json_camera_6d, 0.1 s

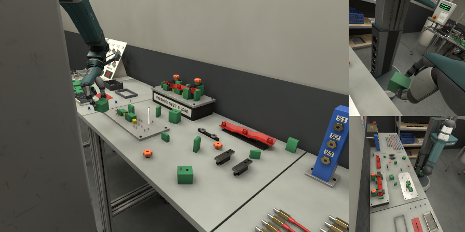R -290 -52 855, 28 93 23, -47 34 -81, 17, tips 16 25 124, 16 69 125, 6 45 63. Base. Camera 445, 3 -91 -42
{"arm": {"position": [-0.290, -0.052, 0.855], "rotation": [0.838, -0.116, -0.532, -0.469, 0.344, -0.813], "gripper": 0.017, "thumb": [0.016, 0.025, 0.124], "index": [0.016, 0.069, 0.125], "middle": [0.006, 0.045, 0.063]}, "base": [0.000, 0.000, 0.000]}

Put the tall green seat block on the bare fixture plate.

{"arm": {"position": [-0.290, -0.052, 0.855], "rotation": [0.839, -0.116, -0.532, -0.469, 0.344, -0.814], "gripper": 0.002, "thumb": [0.018, 0.043, 0.119], "index": [0.018, 0.050, 0.119], "middle": [0.006, 0.045, 0.063]}, "base": [0.002, 0.000, -0.007]}
